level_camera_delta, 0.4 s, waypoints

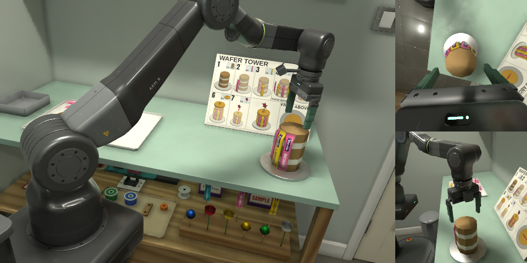R 346 373 872, -1 100 0, -19 0 98, 110. Base. Camera 561, 4 46 89, 100 -9 0

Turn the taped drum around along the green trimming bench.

R500561501500501500500 B500500500
